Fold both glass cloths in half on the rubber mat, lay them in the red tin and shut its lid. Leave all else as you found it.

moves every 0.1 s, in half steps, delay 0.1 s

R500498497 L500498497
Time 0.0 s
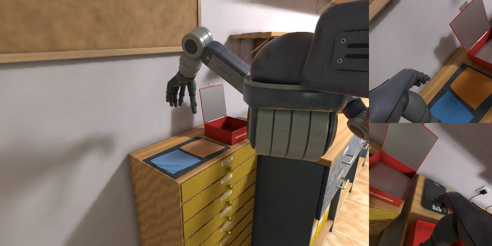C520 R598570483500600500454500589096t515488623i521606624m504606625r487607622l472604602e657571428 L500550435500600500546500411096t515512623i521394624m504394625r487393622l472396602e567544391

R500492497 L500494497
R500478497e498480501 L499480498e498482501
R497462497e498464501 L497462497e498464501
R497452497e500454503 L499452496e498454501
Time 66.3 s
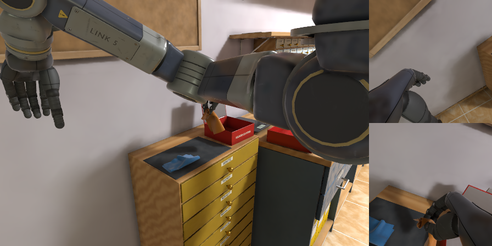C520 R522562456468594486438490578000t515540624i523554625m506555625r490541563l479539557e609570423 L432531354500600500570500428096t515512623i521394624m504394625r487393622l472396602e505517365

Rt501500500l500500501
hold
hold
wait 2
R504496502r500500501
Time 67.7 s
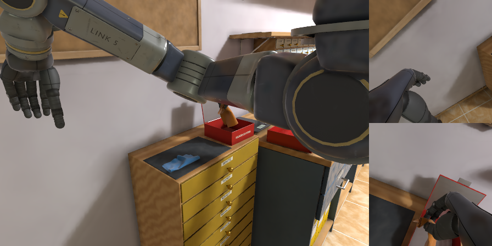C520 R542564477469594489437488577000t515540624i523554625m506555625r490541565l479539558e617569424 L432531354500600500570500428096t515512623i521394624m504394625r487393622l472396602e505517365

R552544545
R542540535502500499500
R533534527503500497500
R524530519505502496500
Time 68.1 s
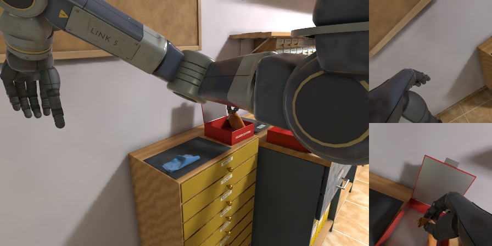C520 R552574487469594489437488576000t515540624i523554625m506555625r490541565l479539558e623572421 L433531354500600500570500428096t515512623i521394624m504394625r487393622l472396602e505517365

R503528500506502492500
R482528478509502485500
R469532466508502481500
R468536464506502479500
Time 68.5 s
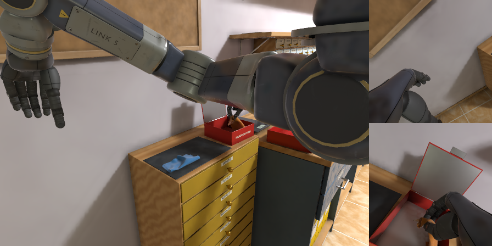C520 R552580486476597494437489577000t515540624i523554625m506555625r490541565l479539558e623574419 L433531354500600500570500428096t515512623i521394624m504394625r487393622l472396602e505517365

R469540466506502479500
R473542470506502479500
R480542475503500482500
R485538481500500484500
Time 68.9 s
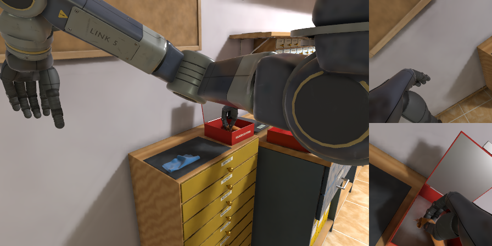C520 R546590480491600498436496577000t515540624i523554625m506555625r490541565l479539558e620576416 L432531354500600500570500428096t515512623i521394624m504394625r487393622l472396602e505517365

R489534483499500486500
R491530486500500487500
R495518491
hold
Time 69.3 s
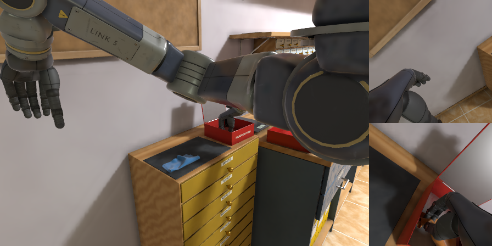C520 R544597477502600498437503577000t515540624i523554625m506555625r490541565l479539558e617577415 L432531354500600500570500428096t515512623i521394624m504394625r487393622l472396602e505517365

hold
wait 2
Rt500498500i500502501m500502500l500500501
R502498499t500494500i500506501m500505500r500500501
Rt500492500i500508500m500507500
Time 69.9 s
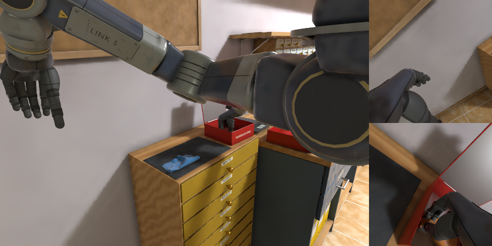C520 R544597477501600498437503577004t515538624i523556626m506557625r490541565l478539559e617577415 L432531354500600500570500428096t515512623i521394624m504394625r487393622l472396602e505517365

hold
hold
R502496499t500496500i500504500m500504500
R500480500e501488517
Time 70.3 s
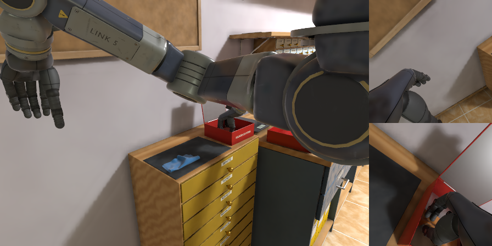C520 R544597477501600498437503577017t515531624i523563625m506563625r490541566l478539559e617577415 L432531354500600500570500428096t515512623i521394624m504394625r487393622l472396602e505517365

R497460500t500495500i500504500m500504500
R497446500t500495500i500505500m500505500
R493436495t500496500
R484428487501500502500t500490500i500510500m500510500
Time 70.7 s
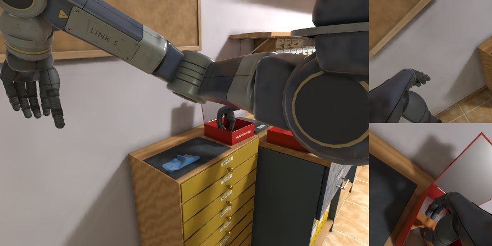C520 R543588477501600498437502577027t515526624i523568625m506568625r490541566l478539559e617574419 L432531354500600500570500428096t515512623i521394624m504394625r487393622l472396602e505517365

R470430473
R451454450
R435480430503498500500
R428494419e460496499
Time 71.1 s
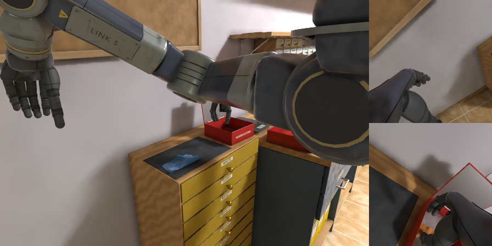C520 R535577469501600499436501577044t515517624i523577625m506577625r490541566l478539559e611569424 L432531354500600500570500428096t515512623i521394624m504394625r487393622l472396602e505517365

R427498417e458492499
R428502419
R428508419
R430512421
